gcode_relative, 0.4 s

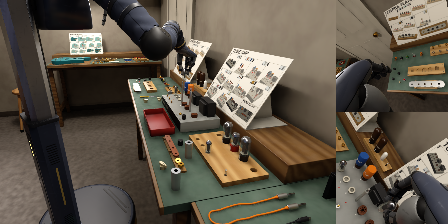R 483 -272 234, 0 0 -100, 100 -1 0, 13, tips 14 32 124, 24 59 125, 6 61 125, -10 42 56, -22 42 51. L 459 330 454, 0 0 -100, -100 0 0, 96, tips 15 12 123, 21 -106 124, 4 -106 125, -13 -107 122, -28 -104 102. Base. Camera -291 -955 450, 64 66 -38, 72 -69 0

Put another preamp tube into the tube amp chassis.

T1 G91 G1 X51.5 Y74.7 Z0.2 A0.0 B0.0 C0.0 S0.0
